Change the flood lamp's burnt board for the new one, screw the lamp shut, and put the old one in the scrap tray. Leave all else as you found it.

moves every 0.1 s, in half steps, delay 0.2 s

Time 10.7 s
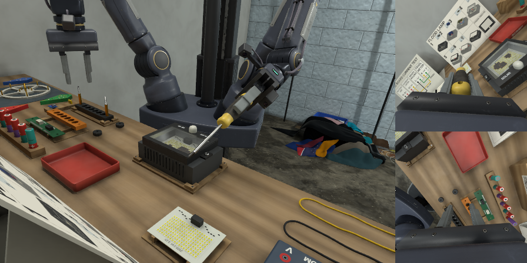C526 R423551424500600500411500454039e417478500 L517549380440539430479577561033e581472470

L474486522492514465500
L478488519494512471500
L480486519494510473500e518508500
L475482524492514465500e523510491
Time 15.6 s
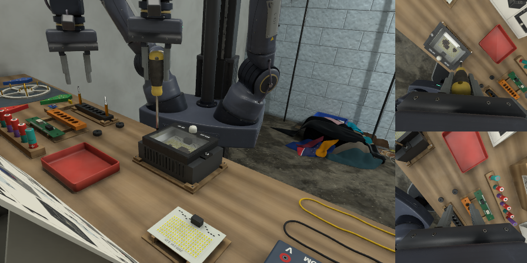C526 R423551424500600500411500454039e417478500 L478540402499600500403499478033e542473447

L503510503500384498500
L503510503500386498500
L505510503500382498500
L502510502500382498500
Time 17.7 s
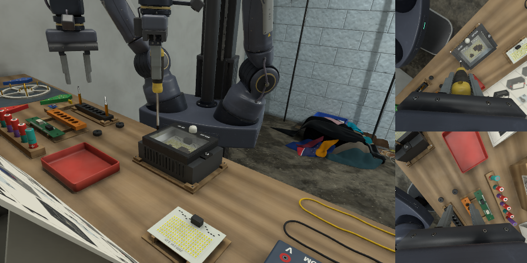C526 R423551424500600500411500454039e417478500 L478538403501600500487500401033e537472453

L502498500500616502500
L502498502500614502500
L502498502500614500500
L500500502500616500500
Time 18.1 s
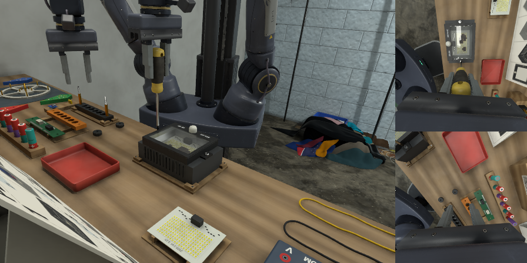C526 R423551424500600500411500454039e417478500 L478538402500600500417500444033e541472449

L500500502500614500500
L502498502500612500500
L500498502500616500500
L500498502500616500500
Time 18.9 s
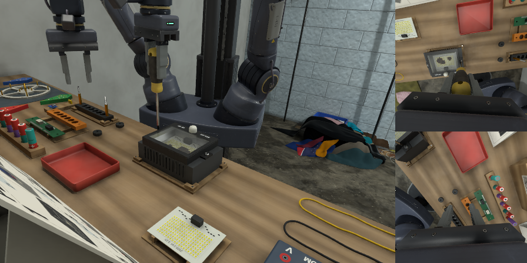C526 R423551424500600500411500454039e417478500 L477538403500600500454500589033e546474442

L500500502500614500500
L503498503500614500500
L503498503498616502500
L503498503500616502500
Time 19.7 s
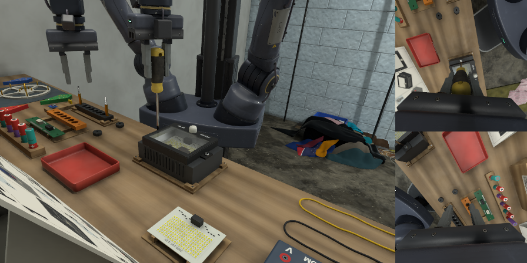C526 R423551424500600500411500454039e417478500 L478538403500600501594500535033e550478434

L502500502500614500500
L502500502500614502500
L502498502500614502500
L502498502500606500500
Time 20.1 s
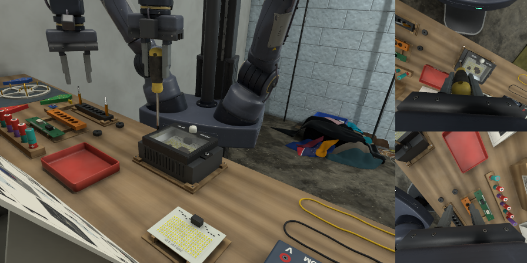C526 R423551424500600500411500454039e417478500 L478538403500600501588500453033e551480430

L502502500500580500500
L502506502500544500500
L502510502500520500500
L503514503500498500500
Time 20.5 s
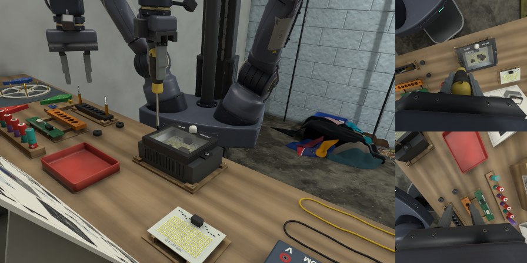C526 R423551424500600500411500454039e417478500 L478539403500600501548501412033e552482427

L502512502500452500500
L502510502500408498500
L500510502500386498500
L502510502500382498500
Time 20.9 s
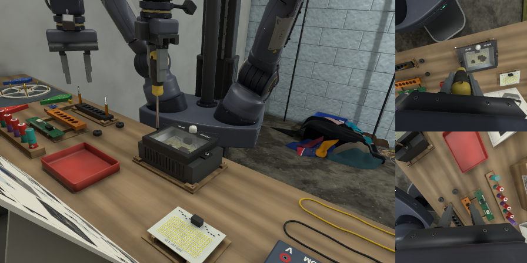C526 R423551424500600500411500454039e417478500 L478540403500600501572501430033e552481428

L502510500500378500500
L502508500500380500500
L500508500500378498500
L500510500500382498500
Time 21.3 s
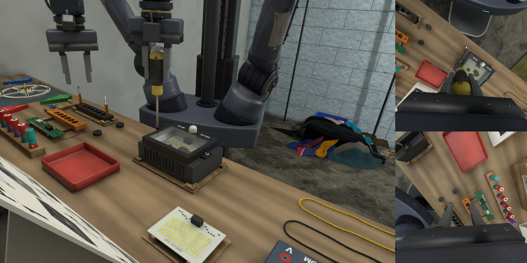C526 R423551424500600500411500454039e417478500 L478540404499600501600501510033e551479433

L502508500500380498500
L502508500500380498500
L502508500500380498500
L504508499498380498500
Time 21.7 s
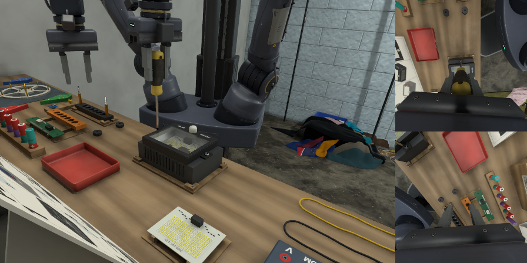C526 R423551424500600500411500454039e417478500 L477540403499600501557500582033e548477437

L504508499498378498500
L504508499500380498500
L504508499500378498500
L504508499500378498500
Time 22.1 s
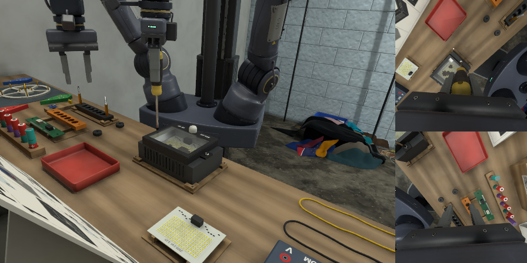C526 R423551424500600500411500454039e417478500 L477540403499600500476500597033e546475440

L504508499500380498500
L504508499500378498500
L504508499500380498500
L504508501500382498500
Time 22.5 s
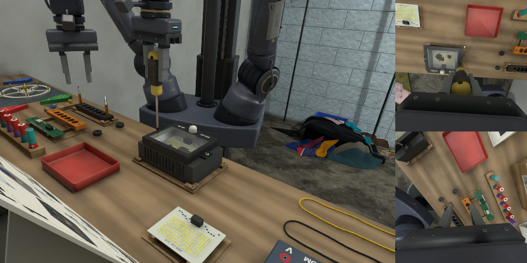C526 R423551424500600500411500454039e417478500 L477540402499600500410500543033e544474444

L504508501500378498500
L504508501500380498500e478496523
L504508501500382498500
L504508501500382498500
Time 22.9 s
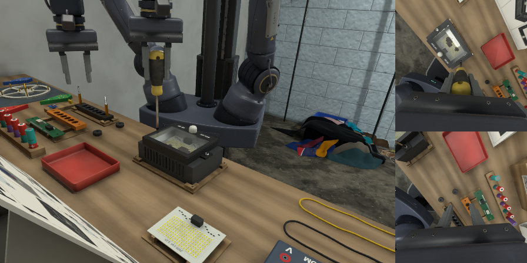C526 R423551424500600500411500454039e417478500 L478540402500600500409500459033e541472448

L504508501500382498500
L502508502500378498500
L502508502500378498500
L502508502500382498500
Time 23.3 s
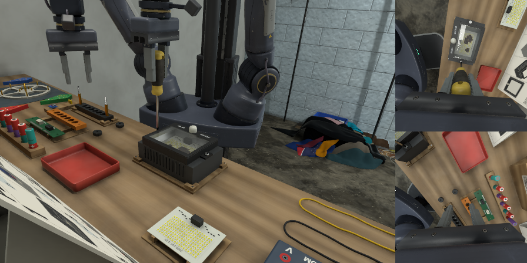C526 R423551424500600500411500454039e417478500 L478540402500600501471501404033e537472453

L502508502500398500500
L502508502498418500500
L502508502498442500500
L502508502500460498500
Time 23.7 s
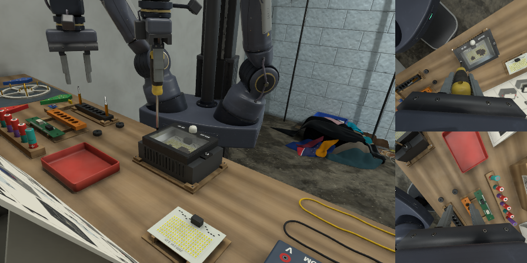C526 R423551424500600500411500454039e417478500 L478540403500600501542501409033e534472456

L502508502500480498500
L502508502498492500500
hold
hold
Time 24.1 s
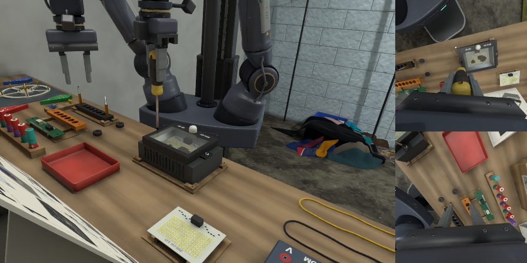C526 R423551424500600500411500454039e417478500 L478540403500600501557501418033e533472457

L502498500
L502488500500506500500
L502486500500546500500
L502490502500592500500
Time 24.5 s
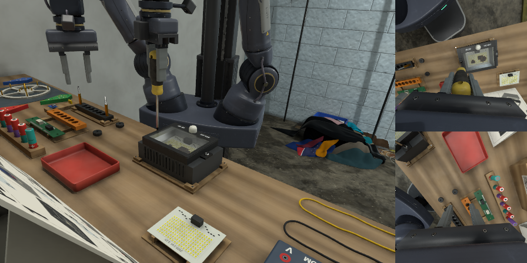C526 R423551423500600500411500454039e417478500 L478539403500600501556501417033e533472457

L502494502500614500500
L502496502500616500500
L502498502500618502500
L502498500500618502500
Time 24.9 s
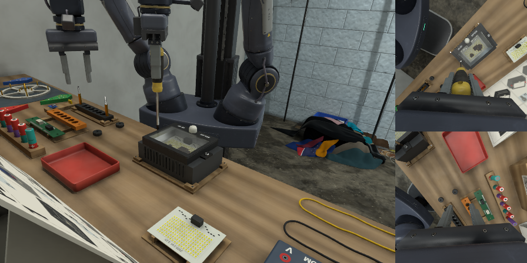C526 R423551424500600500411500454039e417478500 L478538402501600501484501401033e537472453

L502498500500618500500
L502498502500618500500
L500500502500618500500
L500500502500618502500
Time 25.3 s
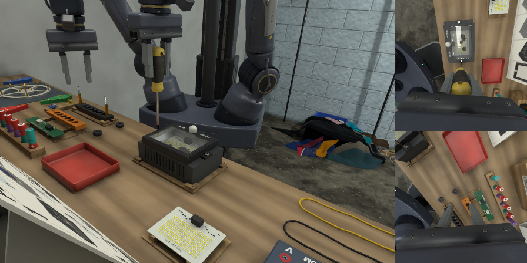C526 R423551424500600500411500454039e417478500 L478538402501600500415501448033e540472449

L500498502500620500500
L502498502500618500500
L500498502500618500500
L502500502500618500500
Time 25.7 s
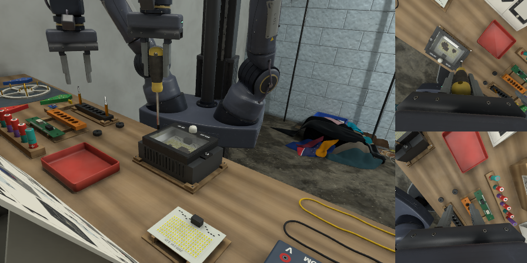C526 R423551424500600500411500454039e417478500 L477538402500600500405501532033e543473445

L500498502500618500500
L500498502500618500500
L502498502500616500500
L503500503500618500500
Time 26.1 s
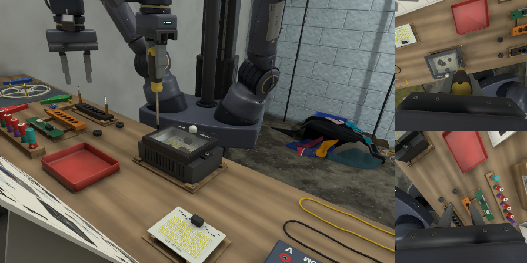C526 R423551424500600500411500454039e417478500 L477538403500600500464500593033e546475442

L502500502500618500500
L500498502500618500500
L500498502500616500500
L503498503500618500500
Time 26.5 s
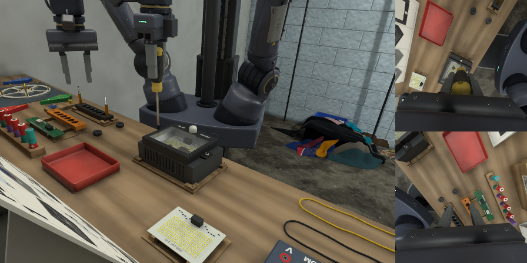C526 R423551424500600500411500454039e417478500 L477538403500600500547500588033e548476438

L505498503500618502500
L504498501500616502500
L502498502500618500500
L502498502500616500500
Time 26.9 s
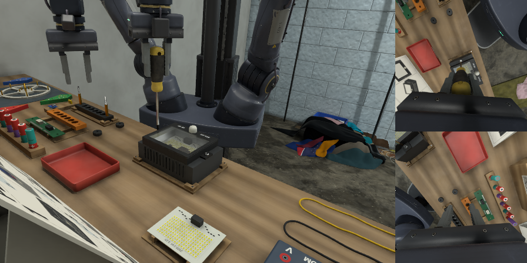C526 R423551424500600500411500454039e417478500 L478538403499600501598501521033e550478434

L502500502500600500500
L502500502500578500500
L500498502500554500500
L500498500500536502500
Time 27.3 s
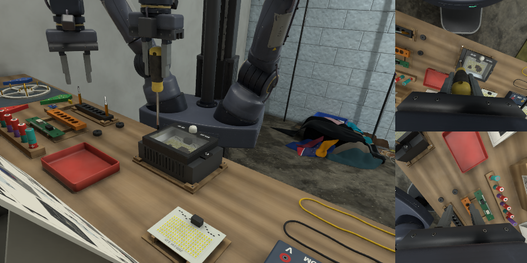C526 R423551424500600500411500454039e417478500 L478538403500600501587500450033e551480430

L502498502500518502500
L502498502500506500500
hold
hold
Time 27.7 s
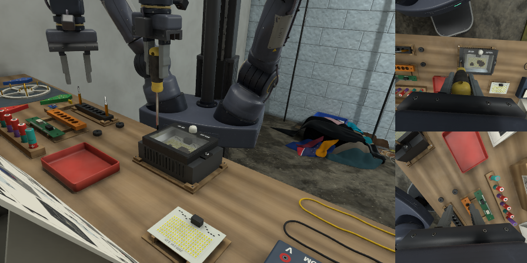C526 R423551424500600500411500454039e417478500 L478538403500600501577501436033e552481429

L500504502
L499510504
L501514504
L500514502498494500500
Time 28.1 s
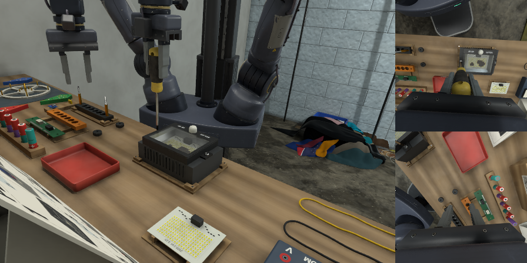C526 R423551424500600500411500454039e417478500 L478539403500600501577501436033e551481429

L500510502500454500500
L500512500500408500500
L500512500500386502500
L500512500498382500500
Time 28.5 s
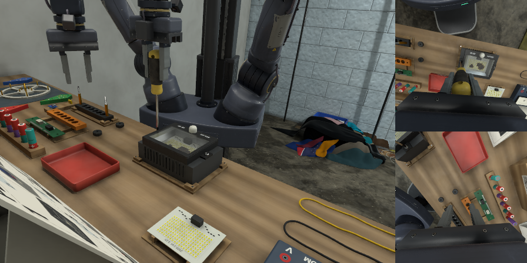C526 R423551424500600500411500454039e417478500 L478539404500600501594500465033e550480431

L500512500498382500500
L500512498500380500500
L502512498498378500500
L502512500498378500500
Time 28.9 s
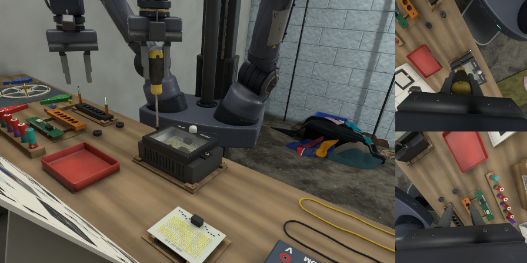C526 R423551424500600500411500454039e417478500 L477539404500600501588500548033e548478435

L504512499498380500500
L504512499498380500500
L504512499500382500500
L504512499500380498500
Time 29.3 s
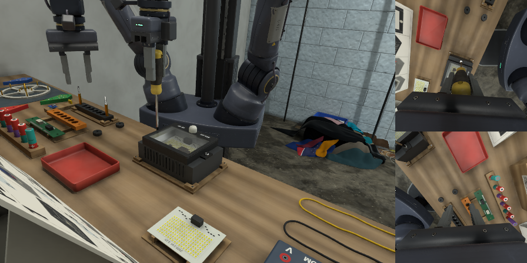C526 R423551424500600500411500454039e417478500 L477539403499600500520500598033e547476439

L504512499500380498500
L504512499500380498500
L504512501500380498500
L504512501500380498500
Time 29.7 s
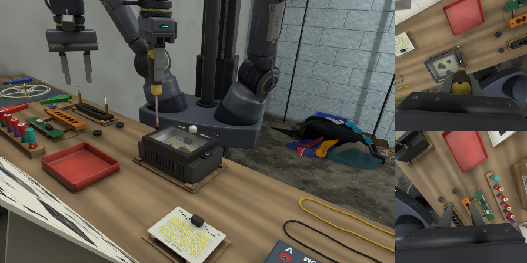C526 R423551424500600500411500454039e417478500 L477539403499600500437500578033e545474442

L504512501500380498500
L505512503500380498500
L505512503500380498500e483494524
L505512503500382500500e481494525
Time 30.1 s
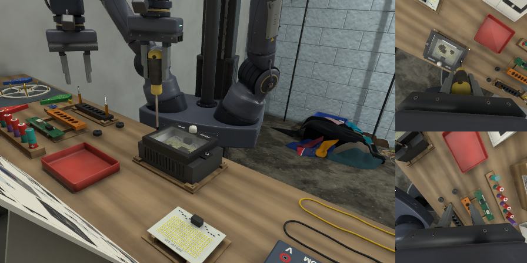C526 R423551424500600500411500454039e417478500 L477539402500600500400500502033e542473446

L505510503500380500500
L503510503502380498500
L503510503502380498500
L503510503500378500500
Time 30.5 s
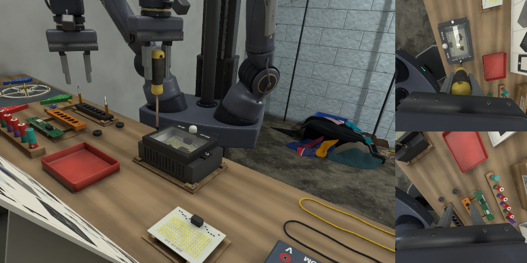C526 R423551424500600500411500454039e417478500 L478539402500600500433500426033e539472451

L503510503500382500500
L501510504500382500500
L500510502500402500500
L500510502500420500500
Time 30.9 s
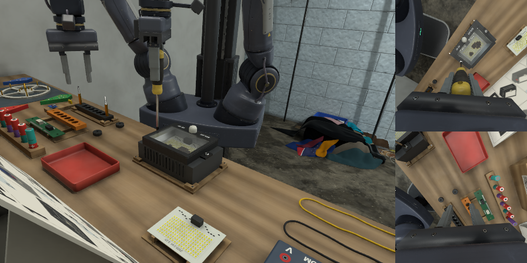C526 R423551424500600500411500454039e417478500 L478539403500600500513500401033e535472456

L500510502500444500500
L500510502500462500500
L500510502500480502500
hold
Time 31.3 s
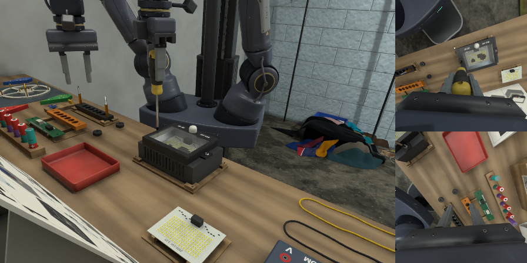C526 R423551424500600500411500454039e417478500 L478539403501600500555500416033e532472458

hold
L503498503
L505488503500508500500
L505486503500546500500
L505492503500588500500
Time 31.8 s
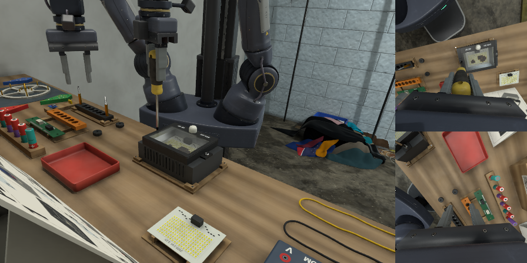C526 R423551423500600500411500454039e417478500 L478539403500600501557500418033e533472458

L504496501500610502500
L502498502500612502500
L502498502500614500500
L502498502500612500500
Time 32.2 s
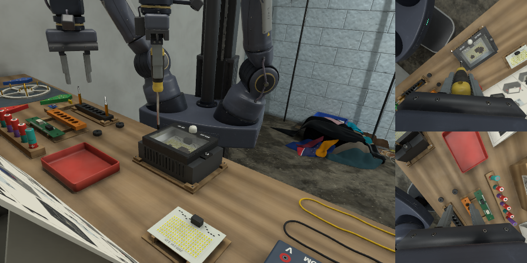C526 R423551424500600500411500454039e417478500 L478538403500600501496501400033e537471454

L502498500500616500500
L502500500500614500500
L502500500500614500500
L502498500500612500500
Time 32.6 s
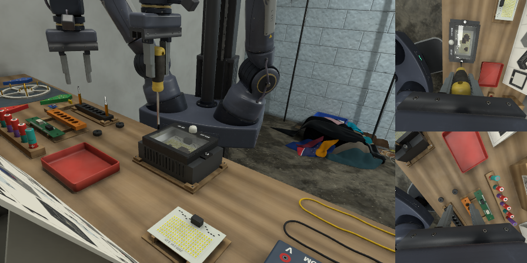C526 R423551424500600500411500454039e417478500 L478538403501600500423500436033e540472450

L502498502500616500500
L500498502500616500500
L500498500500614500500
L500498500500614500500
